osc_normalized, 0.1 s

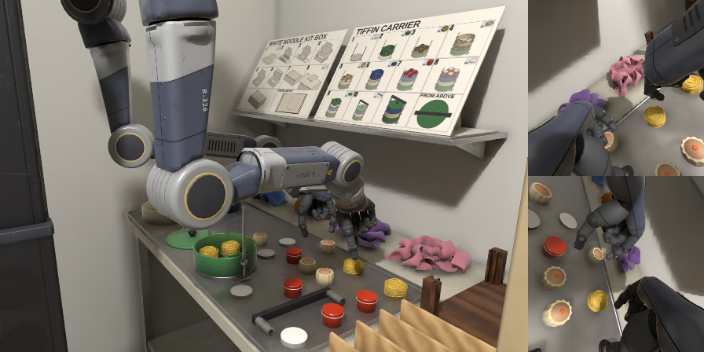R 501 -140 892, 16 -18 -97, 75 66 0, 32, tips 15 14 124, 15 79 125, 6 44 74, -10 41 66, -21 40 59. L 509 -12 887, -2 -19 -98, -98 22 -2, 37, tips 15 -11 124, 15 -83 125, 6 -43 75, -10 -40 66, -21 -39 59. Base. Camera -103 -690 1240, 54 81 -23, 83 -55 0

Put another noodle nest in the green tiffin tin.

[0.057, -0.121, -0.033, -0.022, -0.025, -0.005, 0.31, 0.000, 0.000, 0.000, 0.000, 0.000, 0.000, 0.000, 0.000, 0.000, 0.000, 0.000, 0.000, 0.000, 0.000, 0.000, 0.045, -0.130, -0.028, -0.020, 0.010, 0.077, 0.23, 0.000, 0.000, 0.000, 0.000, 0.000, 0.000, 0.000, 0.000, 0.000, 0.000, 0.000, 0.000, 0.000, 0.000, 0.000, 0.000, 0.000, 0.000]
